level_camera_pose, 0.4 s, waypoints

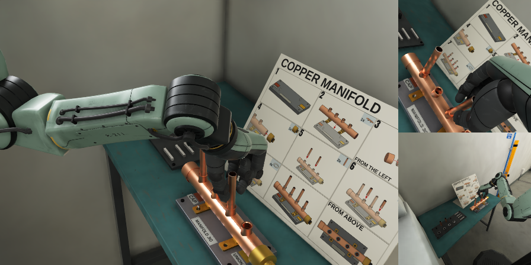R 57 512 611, 2 100 -1, 62 -1 79, 14, tips 19 38 148, 31 70 149, 8 72 150, -13 52 68. Base. Camera 641, 0 54 84, 100 0 0
R514628403502600499562499579014t500500500i500500500m500500500r500500500 B500500500

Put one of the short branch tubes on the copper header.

R514612404502600499561499579025t500496500i500508500m500506500r500498509
